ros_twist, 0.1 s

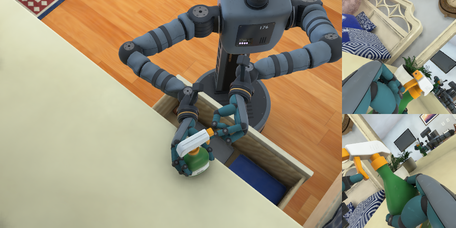R 587 -241 599, 86 50 -9, 50 -82 28, 63, tips 20 14 124, 22 99 126, 4 85 125, -12 87 122, -28 91 108. L 549 -210 690, 50 -86 -8, -87 -48 -12, 0, tips 21 -44 80, 18 -46 124, 6 -43 74, -10 -40 66, -22 -38 60. Camera 881 -296 1555, -42 -1 -91, 6 100 -5

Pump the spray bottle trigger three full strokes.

right_twist: {linear: {x: 0.001, y: 0.006, z: 0.001}, angular: {x: 0.00, y: 0.00, z: 0.00}}
right_gripper: {position: 0.048}
right_thumb: {thumb_x: 0.000, thumb_y: 0.000, thumb_z: 0.000}
right_index: {index_x: -0.009, index_y: 0.017, index_z: -0.010}
right_middle: {middle_x: 0.008, middle_y: 0.012, middle_z: 0.000}
right_ring: {ring_x: 0.001, ring_y: 0.015, ring_z: 0.001}
right_little: {little_x: 0.000, little_y: 0.000, little_z: 0.000}
left_twist: {linear: {x: -0.024, y: 0.078, z: -0.006}, angular: {x: 0.00, y: 0.00, z: 0.00}}
left_gripper: {position: 0.000}
left_thumb: {thumb_x: 0.000, thumb_y: 0.000, thumb_z: 0.000}
left_index: {index_x: 0.000, index_y: 0.000, index_z: 0.000}
left_middle: {middle_x: 0.000, middle_y: 0.000, middle_z: 0.000}
left_ring: {ring_x: 0.000, ring_y: 0.000, ring_z: 0.000}
left_little: {little_x: 0.000, little_y: 0.000, little_z: 0.000}
